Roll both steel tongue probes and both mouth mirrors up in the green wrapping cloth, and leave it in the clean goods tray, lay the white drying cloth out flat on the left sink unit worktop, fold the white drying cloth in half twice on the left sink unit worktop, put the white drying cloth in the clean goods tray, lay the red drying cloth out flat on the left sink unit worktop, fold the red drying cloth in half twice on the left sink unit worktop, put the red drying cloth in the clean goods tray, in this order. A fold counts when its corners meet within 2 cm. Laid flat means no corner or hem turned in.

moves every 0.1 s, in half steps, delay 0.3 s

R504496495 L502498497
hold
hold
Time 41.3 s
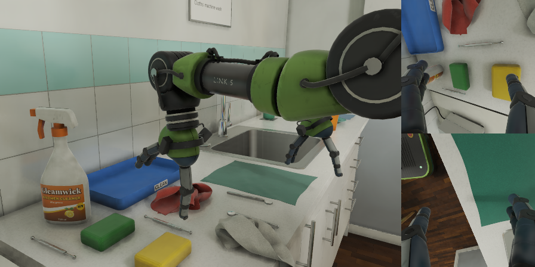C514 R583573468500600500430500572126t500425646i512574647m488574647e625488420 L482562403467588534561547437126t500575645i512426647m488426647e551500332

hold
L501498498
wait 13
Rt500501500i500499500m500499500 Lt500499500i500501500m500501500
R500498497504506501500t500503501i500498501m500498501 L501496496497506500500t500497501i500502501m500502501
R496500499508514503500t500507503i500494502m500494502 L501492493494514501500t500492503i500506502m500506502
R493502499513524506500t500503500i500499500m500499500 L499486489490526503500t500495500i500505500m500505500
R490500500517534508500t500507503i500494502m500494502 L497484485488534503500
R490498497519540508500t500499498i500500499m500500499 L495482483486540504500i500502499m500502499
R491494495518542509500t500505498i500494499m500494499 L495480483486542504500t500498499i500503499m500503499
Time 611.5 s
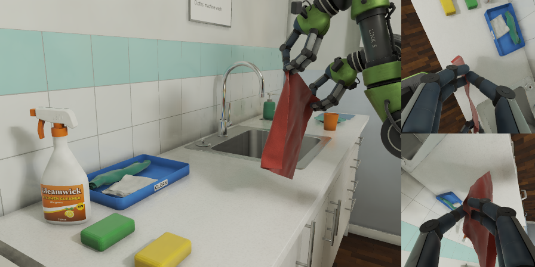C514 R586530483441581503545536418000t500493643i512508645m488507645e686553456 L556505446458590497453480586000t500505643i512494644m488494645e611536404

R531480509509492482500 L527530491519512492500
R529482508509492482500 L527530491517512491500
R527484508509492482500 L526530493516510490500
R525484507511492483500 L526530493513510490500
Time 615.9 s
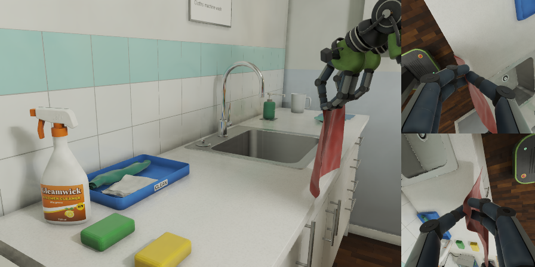C514 R609527482471595512568529433000t500493643i512508645m488507645e683552456 L579527439478595521458471586000t500505643i512494644m488494645e630552379

R500564500498498493500 L498564503497498495500
R485556509i500495498 L483554512
R471546520500498497500 L468542521497498498500
R458536528 L455534528498498499500
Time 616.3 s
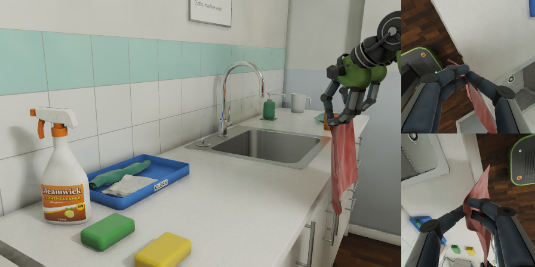C514 R612537481474596511570526433000t500493643i512508645m488507645e692554454 L580537437481596519456475586000t500505643i512494644m488494645e636554372

R448530533500496500500 L447528532
R444526535 L444528535500498500500
R443526537500496500500 L444526535
R444526535501496498500 L446528533500498500500
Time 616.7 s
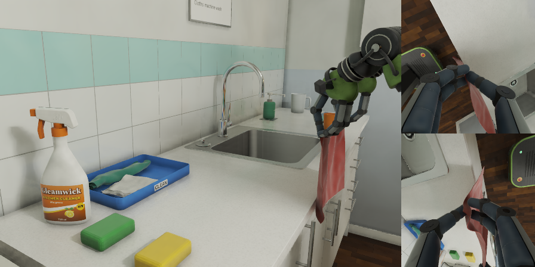C514 R606544485476596510571525434000t500493643i512508645m488507645e692554455 L574543442482597517455476586000t500505643i512494644m488494645e635554373

R447530535 L446530533501496498500
R447532535501498498500 L448534533
R448536533501498498500 L448536533501496498500
R448538533500498497500 L450538532498498499500
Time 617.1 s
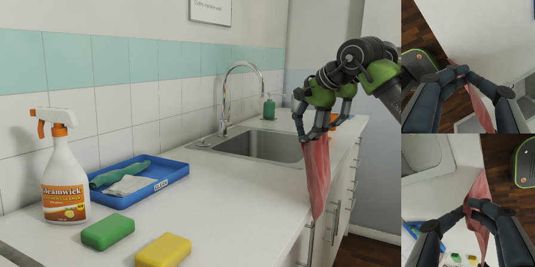C514 R596548491477597510573524436000t500493643i512508645m488507645e687553457 L565548448482597517454477586000t500505643i512494644m488494645e631553376

R448540533 L450538532498498499500
R448538533500498497500 L450540532498498499500
R448538533500496497500 L448538533500498497500
R448538533 L450538532498498496500
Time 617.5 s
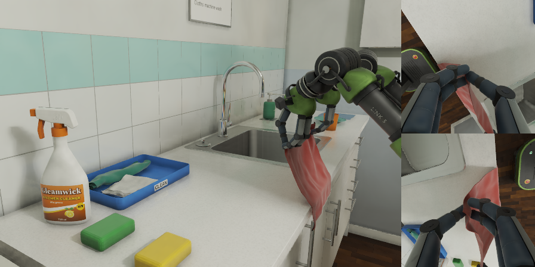C514 R587555496478597509574523436000t500493643i512508645m488507645e682552459 L556555453483597516452478585000t500505643i512494644m488494645e627551380

R450538532500496497500 L450538532
R452536531500498497500 L454538530497498498500
R455536528498498496500 L458536528497496498500
R459536526498498496500 L459534526495496496500
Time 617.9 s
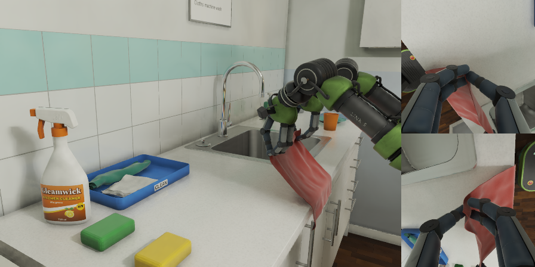C514 R579561502480598509575521438000t500493643i512508645m488507645e676549462 L548561459485598514451480585000t500505643i512494644m488494645e622549383

R460534525498498493500 L460534525497496495500
R460534525498498493500 L460534525497498495500
R460534525498498493500 L462534526497498495500
R460534525498498493500 L463534524497498495500
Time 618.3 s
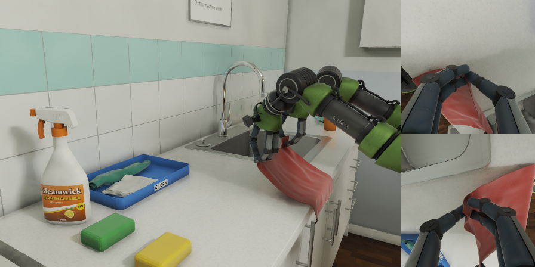C514 R571568507483598507577518438000t500493643i512508645m488507645e671547465 L540567463488599512449484584000t500505643i512494644m488494645e617546388

R462534526498498493500 L463534524494498495500
R462532526498498493500 L463534524494498495500
R463532524498498493500 L463534524495498496500
R468528521498498496500 L468528521498498496500
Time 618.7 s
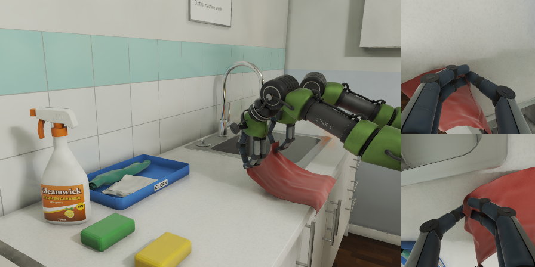C514 R565573511488599505578513439000t500493643i512508645m488507645e664543468 L534573468491599509447488584000t500505643i512494644m488494645e611542392

R476522514498498496500 L476522514498498496500
R485512509 L487512507
hold
hold
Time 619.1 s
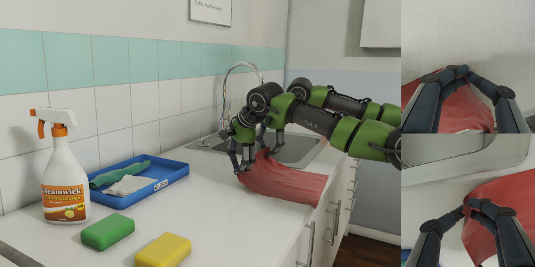C514 R559579515491600504579509440000t500493643i512508645m488507645e658539471 L528579471494600506446491584000t500505643i512494644m488494645e606537396

hold
hold
hold
R499502502 L498502503498500499500
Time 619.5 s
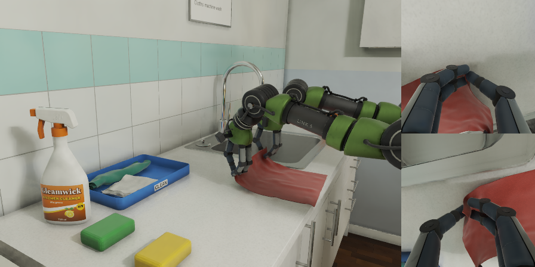C514 R558579515492600504579509440000t500493643i512508645m488507645e657538472 L528579472494600506446492584000t500505643i512494644m488494645e605537397

R495506506500500497500 L493506505
R490512510497500495500 L489512511495498496500
R486516514496500492500 L486516514494498495500
R484520518496500492500 L484520518493498492500
R482520519497500490500 L482520516493498492500
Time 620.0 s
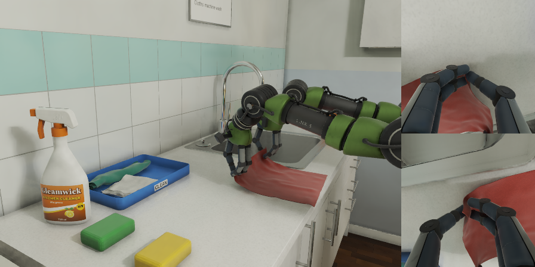C514 R557580516492600503579508440000t500493643i512508645m488507645e655537472 L527580473495600505446493584000t500505643i512494644m488494645e604535398

R484518518496500492500 L483520515493498492500
R485518516496500492500 L486518512494498495500
R486518512495500493500 L487516510494500495500
R487516510495500493500 L488516509494500495500
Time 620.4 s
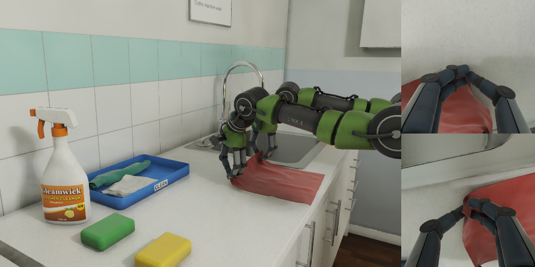C514 R554584519498600501580502440000t500493643i512508645m488507645e650531475 L524584475499600501445499583000t500505643i512494644m488494645e599529403

R489512507497500495500 L489512507495500496500
R492510507497500495500 L492510507497500498500
R491504505498500499500t500502499i500498499m500498499 L494504508t500499499i500501500m500502499
R489500507500500503500t500496501i500503501m500503501 L493500509502500501500t500506502i500496502m500496501
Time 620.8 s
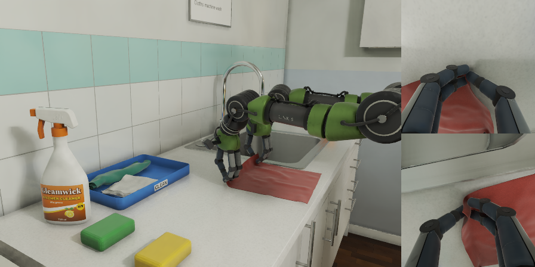C514 R552587521502600498580497440000t500493643i512508645m488507645e645526478 L521587477502600497444504583000t500505643i512494644m488494645e594523407

R488498509503500505500t500488502i500510501m500510501 L491498511503500502500t500514502i500489502m500489501
R487498510503500505500t500491502i500507501m500507501 L490498513505500504500t500510503i500492502m500492502
R483496512505500507500t500487501i500512501m500512501 L486496514506500505500t500514501i500487501m500487501
R479496514507500508500t500495501i500504501m500505501 L482496516509500507500t500505500i500496500m500495500
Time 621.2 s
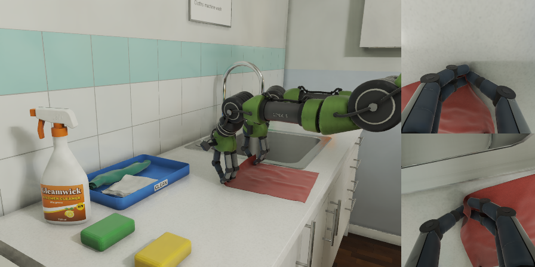C514 R550588523503600497580496440000t500492644i512508645m488508645e642523480 L520588479503600496444505583000t500507644i512492645m488492645e592519409

R478494515509500512500t500491500i500509500m500510500 L479494517511500509500t500510500i500490500m500490500
R475492516510500513500t500497500i500504500m500504500 L476492517514500511500t500503500i500497500m500497500
R475490516510500516500t500493500i500508500m500507500 L476490517515500510500t500507500i500492500m500492500
R476488514512500514500t500497500i500504500m500503500 L479488514515500510500t500503500i500496500m500496500
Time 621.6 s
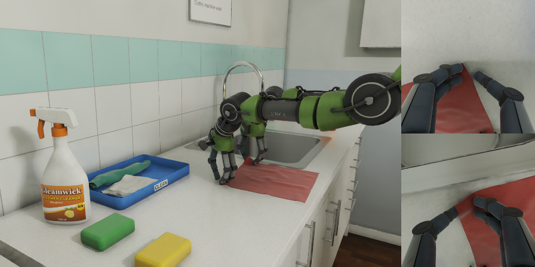C514 R546588525499600500580501440022t500480646i512519647m488519647e640520480 L517588482500600500444500583022t500520645i512481647m488481646e591517410

R479484514512500514500t500494500i500506500m500506500 L479484514515500510500t500506500i500494500m500494500
R479478514512500514500t500497500i500503500m500503500 L480478512516500512500
R482466514510500516500t500495500i500505500m500505500 L481468511514500511500t500505500i500495500m500495500
R487456510510500513500 L487456510513500510500
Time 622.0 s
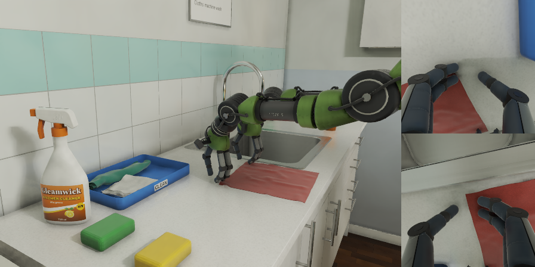C514 R542587528492599506579510440034t500474646i512525647m488525647e640520480 L512587485495600508445490583035t500527645i512475647m488475647e590516410

R493442505509500512500t500495500i500505500m500505500 L492440507511500509500t500504500i500495500m500495500
R502430501507500511500 L502428501511500506500t500504500
R509418495507500511500t500495500i500504500m500505500 L512418494511500506500t500504500i500496500m500496500
R520412488507500511500t500497500i500503500 L519412489511500506500
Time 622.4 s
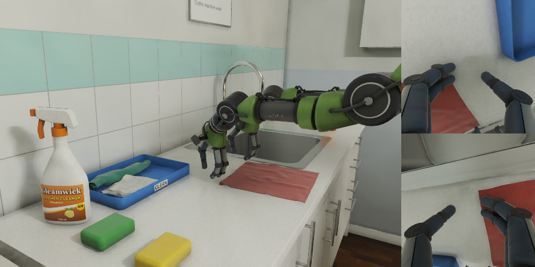C514 R538581530484598512578520441044t500469646i512530647m488530647e642522479 L509582488489598516445481582045t500531645i512470647m488470647e591519408

R530412481508500509500 L529412482509500507500
R537418479508500509500 L536416477509500507500
R537434479 L539432477
R533452480 L533450480
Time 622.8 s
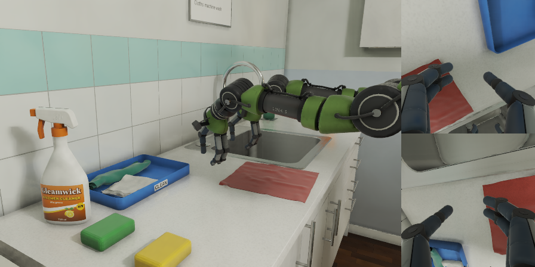C514 R539569530478596516577527442053t500464646i512534647m488534647e646528477 L510569487486597522446474580052t500535645i512466647m488466647e595525404

R521470486 L521470486
hold
hold
hold
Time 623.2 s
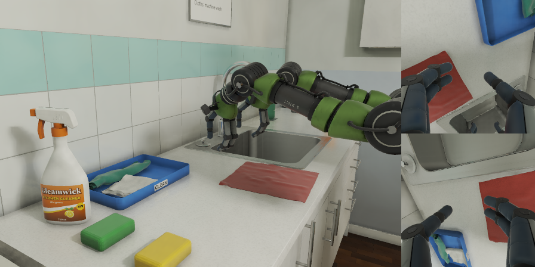C514 R545558526475595519576532443053t500464646i512534647m488535647e651532474 L515558484483595525447470579053t500536645i512466647m488466647e599531401

hold
R504498498
hold
R502498497498502503500 L504498498
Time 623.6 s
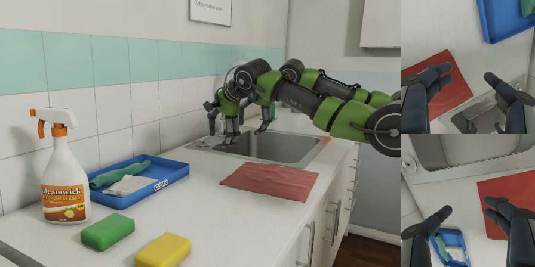C514 R545557526475595519576531443053t500464646i512534647m488535647e651532474 L516558483483595525447470579053t500536645i512466647m488466647e599531401

R499498492487510510500 L507498495502500501500
R496500482474520520500 L510498487
R494498475460528527500 L516498480502502501500
R494496469454532532500 L520500472502504501500
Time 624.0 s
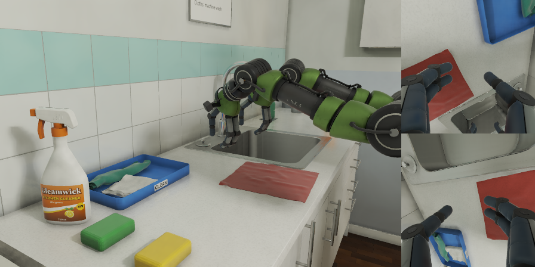C514 R545557526474595518575531442053t500464646i512534647m488535647e651533474 L516557483483595525447470579053t500536645i512466647m488466647e599531401

R490490467450536537500 L523498467
R488488467447538537500 L524500466503504502500
R486480469443540539500 L524500466502504501500
R485478470442540541500 L524500466502504501500
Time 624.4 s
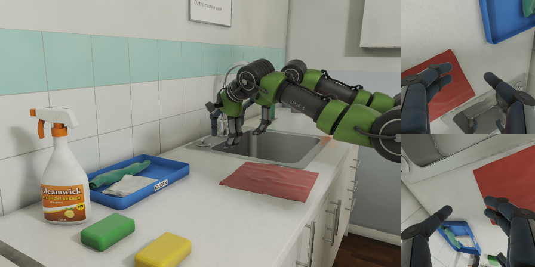C514 R544557521462592503560528425053t500464646i512534647m488535647e654535474 L518557480483595526448469579053t500536645i512466647m488466647e602534397

R485470473438542543500 L523498465502504501500
R485466478437544544500 L524500466503504500500
R488460483434546545500 L524498466504506501500
R489456489431546545500 L524498466
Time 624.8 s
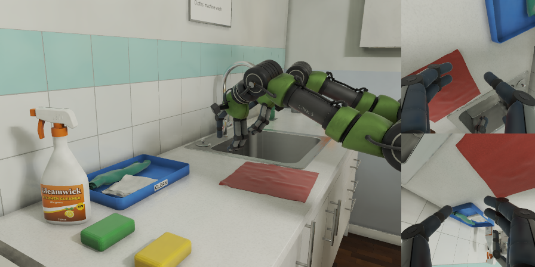C514 R541554516441580487537513408053t500464646i512534647m488535647e657537474 L522558475483594528450467580053t500536645i512466647m488466647e605538393

R492452497428548545500 L524498466502504501500
R496450502426548546500 L524498466502504501500
R501448508424550547500 L524500466502504501500
R506450515423552549500 L524500466502504501500
